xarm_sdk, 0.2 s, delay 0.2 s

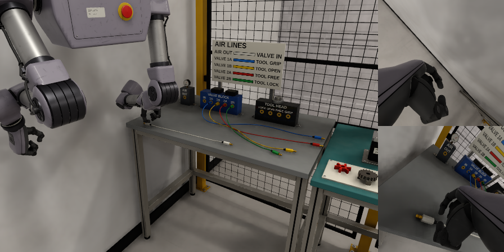R 275 -350 22, 0 0 -100, 5 -100 0, 6, tips 16 31 109, 22 61 110, 5 44 74, -11 40 66, -27 37 59. L 181 188 120, 28 -78 -56, -11 -60 79, 5, tips 16 -32 108, 22 -61 109, 5 -44 74, -11 -40 66, -27 -37 60. Base. Camera -837 388 559, 69 -61 -39, -67 -74 -2
right.set_servo_cartesian([274.7, -350.1, 21.6, 179.8, 0.1, 2.6])
right.set_gripper_position(53)
right.move_thumb(15.8, 31.4, 108.6)
right.move_index(22.1, 61.0, 110.0)
right.move_middle(5.0, 43.7, 74.1)
right.move_ring(-11.3, 40.1, 66.3)
right.move_little(-27.0, 37.2, 59.1)
left.set_servo_cartesian([181.2, 187.9, 119.8, 125.1, -14.6, 9.4])
left.set_gripper_position(47)
left.move_thumb(15.5, -32.0, 108.2)
left.move_index(22.2, -61.1, 109.3)
left.move_middle(5.0, -43.7, 74.3)
left.move_ring(-11.3, -40.0, 66.3)
left.move_little(-27.0, -37.5, 59.7)
base.move(0.0, 0.0, 0.0)

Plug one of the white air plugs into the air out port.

right.set_servo_cartesian([274.3, -349.7, -2.1, 179.8, -0.1, 2.7])
right.set_gripper_position(48)
right.move_thumb(16.1, 31.9, 108.7)
right.move_index(22.4, 60.6, 109.6)
right.move_middle(5.0, 43.2, 73.8)
right.move_ring(-11.5, 40.1, 66.4)
right.move_little(-26.8, 37.2, 59.1)
left.set_servo_cartesian([181.2, 187.6, 119.8, 125.0, -14.6, 9.4])
left.set_gripper_position(51)
left.move_thumb(15.6, -32.1, 108.2)
left.move_index(22.1, -61.2, 109.3)
left.move_middle(5.0, -43.7, 74.7)
left.move_ring(-11.3, -40.0, 66.4)
left.move_little(-27.0, -37.5, 59.8)
